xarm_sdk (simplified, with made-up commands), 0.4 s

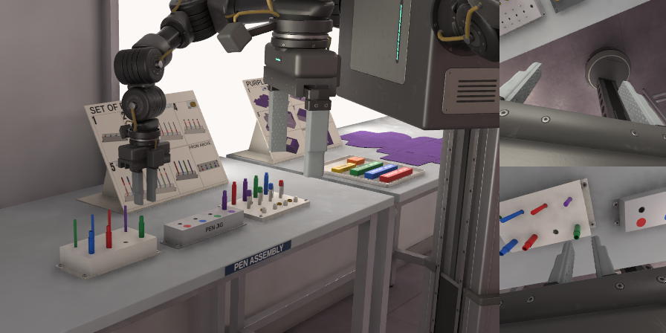R 485 -362 991, -1 0 -100, -83 -55 0, 26. L 435 414 1271, 0 0 -100, 0 -100 0, 110. Base. Camera 730 1197 1465, -29 -93 -25, -96 29 3
right.set_servo_cartesian([485.1, -362.3, 990.7, 179.8, 0.3, -56.5])
right.set_gripper_position(201)
left.set_servo_cartesian([435.2, 414.2, 1270.6, -180.0, 0.0, 0.0])
left.set_gripper_position(850)
base.move(0.0, 0.0, 0.0)

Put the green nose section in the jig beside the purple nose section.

right.set_servo_cartesian([494.2, -356.3, 938.5, 180.0, 0.1, -56.5])
left.set_servo_cartesian([434.4, 413.7, 1270.9, -180.0, 0.0, 0.0])
base.move(0.1, 0.0, 0.0)
